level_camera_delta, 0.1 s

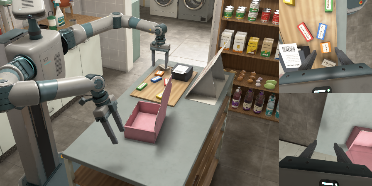R -103 811 974, 33 94 -11, 29 0 96, 75. L 129 909 1836, 0 100 0, -91 0 41, 81. Base. Camera 992, -1 52 85, 100 1 0

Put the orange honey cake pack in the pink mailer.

R500500500 L500540499500500500500 B500500500
